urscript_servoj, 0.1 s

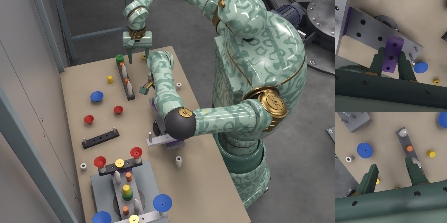R joints 108 51 -88 115 -111 105 -50, 441 -185 172, 3 16 -99, 99 -13 0, 56. L joints 117 16 -99 112 -105 97 -94, 381 20 144, 0 2 -100, 39 -92 -2, 27. Torso joints 305. Base. Camera 503 857 1223, -10 -59 -80, -99 16 1
servoj([1.8918, 0.8897, -1.5366, 2.0144, -1.9324, 1.8326, -0.8811]) # right
rq_move(126) # right
servoj([2.0357, 0.2879, -1.7329, 1.9558, -1.8240, 1.6952, -1.6339]) # left
rq_move(192) # left
set_torso([0.305])
set_base([0.000, 0.000, 0.0000])

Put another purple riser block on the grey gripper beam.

servoj([1.8861, 0.9437, -1.6216, 1.9076, -1.9883, 1.8435, -1.0498]) # right
servoj([2.0178, 0.1391, -1.7258, 1.8382, -1.8161, 1.6616, -1.7781]) # left
rq_move(215) # left
set_base([0.000, 0.000, -0.0001])
